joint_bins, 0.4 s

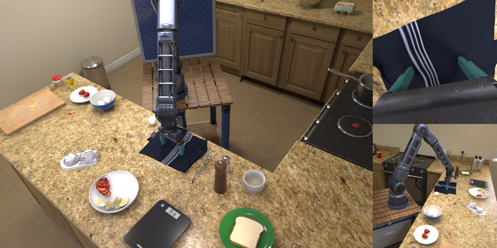R joints -11 23 -16 122 10 36 33, 715 -109 929, 1 -1 -100, -71 -71 0, 110. Camera 1718 -61 1965, -75 2 -67, 10 99 -8

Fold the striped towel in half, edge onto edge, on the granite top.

107 115 128 149 124 119 150 255
